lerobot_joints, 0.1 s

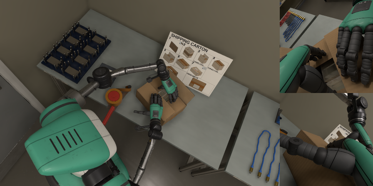R joints 22 9 -28 107 -134 40 152, 526 81 899, 41 52 -75, 46 59 67, 80, tips 119 14 59, 21 109 123, 3 111 124, -16 110 119, -29 103 103. L joints 84 23 -64 55 99 -78 -58, 623 79 933, 0 -1 -100, -9 100 -1, 96, tips 15 12 123, 21 -106 124, 4 -107 125, -12 -107 122, -28 -104 102. Torso joints 229. Base. Camera 105 -218 2122, 30 30 -91, 82 -57 8
{"right_j1.pos": 21.5, "right_j2.pos": 9.1, "right_j3.pos": -28.5, "right_j4.pos": 106.8, "right_j5.pos": -134.5, "right_j6.pos": 39.5, "right_j7.pos": 152.2, "right_grip.pos": 84, "right_thumb_x.pos": 118.9, "right_thumb_y.pos": 14.4, "right_thumb_z.pos": 58.8, "right_index_x.pos": 21.2, "right_index_y.pos": 109.0, "right_index_z.pos": 122.9, "right_middle_x.pos": 3.0, "right_middle_y.pos": 110.7, "right_middle_z.pos": 124.0, "right_ring_x.pos": -16.3, "right_ring_y.pos": 110.4, "right_ring_z.pos": 119.4, "right_little_x.pos": -29.1, "right_little_y.pos": 103.3, "right_little_z.pos": 102.6, "left_j1.pos": 84.1, "left_j2.pos": 22.7, "left_j3.pos": -64.0, "left_j4.pos": 54.5, "left_j5.pos": 98.9, "left_j6.pos": -78.2, "left_j7.pos": -58.4, "left_grip.pos": 100, "left_thumb_x.pos": 15.1, "left_thumb_y.pos": 12.5, "left_thumb_z.pos": 122.9, "left_index_x.pos": 21.5, "left_index_y.pos": -105.6, "left_index_z.pos": 124.2, "left_middle_x.pos": 4.2, "left_middle_y.pos": -106.9, "left_middle_z.pos": 124.9, "left_ring_x.pos": -12.4, "left_ring_y.pos": -107.0, "left_ring_z.pos": 121.8, "left_little_x.pos": -28.5, "left_little_y.pos": -104.4, "left_little_z.pos": 102.2, "t1.pos": 228.8, "forward.pos": 0.0, "left.pos": 0.0, "turn_left.pos": 0.0}

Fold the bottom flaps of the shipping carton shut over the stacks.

{"right_j1.pos": 21.5, "right_j2.pos": 9.0, "right_j3.pos": -28.5, "right_j4.pos": 106.7, "right_j5.pos": -134.8, "right_j6.pos": 40.1, "right_j7.pos": 152.6, "right_grip.pos": 68, "right_thumb_x.pos": 118.9, "right_thumb_y.pos": 14.4, "right_thumb_z.pos": 58.9, "right_index_x.pos": 21.1, "right_index_y.pos": 108.3, "right_index_z.pos": 123.0, "right_middle_x.pos": 4.2, "right_middle_y.pos": 102.3, "right_middle_z.pos": 126.0, "right_ring_x.pos": -15.7, "right_ring_y.pos": 110.4, "right_ring_z.pos": 119.9, "right_little_x.pos": -27.7, "right_little_y.pos": 103.9, "right_little_z.pos": 102.6, "left_j1.pos": 84.7, "left_j2.pos": 22.9, "left_j3.pos": -63.8, "left_j4.pos": 54.8, "left_j5.pos": 98.9, "left_j6.pos": -79.0, "left_j7.pos": -58.0, "left_grip.pos": 100, "left_thumb_x.pos": 15.2, "left_thumb_y.pos": 12.8, "left_thumb_z.pos": 123.0, "left_index_x.pos": 21.4, "left_index_y.pos": -105.7, "left_index_z.pos": 124.6, "left_middle_x.pos": 4.1, "left_middle_y.pos": -106.7, "left_middle_z.pos": 125.3, "left_ring_x.pos": -12.3, "left_ring_y.pos": -107.2, "left_ring_z.pos": 121.6, "left_little_x.pos": -28.3, "left_little_y.pos": -103.8, "left_little_z.pos": 102.5, "t1.pos": 228.6, "forward.pos": 0.0, "left.pos": -0.1, "turn_left.pos": 0.0}
